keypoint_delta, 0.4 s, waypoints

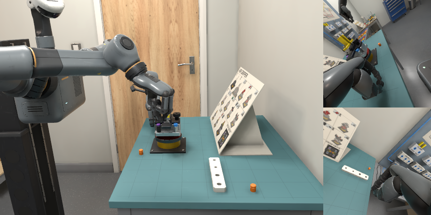R -13 247 737, 0 100 -1, 94 0 -35, 0, tips 14 42 122, 24 51 125, 6 44 68, -13 41 61. L -67 425 1197, 1 100 -1, -19 1 98, 3, tips 15 -32 123, 24 -58 124, 6 -44 65, -13 -42 57. Base. Camera 467, -2 28 96, 100 6 0

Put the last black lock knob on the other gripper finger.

R500500500500500500500500500t501501499i500498499m500500500r500500500 L546442468495499493501500505t506481494i499518492m500499498r500500500 B500500500
